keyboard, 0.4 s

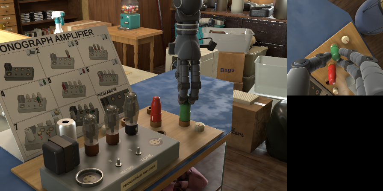R 120 357 900, 1 100 -6, 13 -6 -99, 15, tips 0 -20 177, 15 19 178, -15 15 178. Camera 458, 0 37 93, 100 0 0

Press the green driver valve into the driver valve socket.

> a2 r25 s5 x15 thumb 0 10 -6 index 0 -10 -4 middle 0 -9 -3
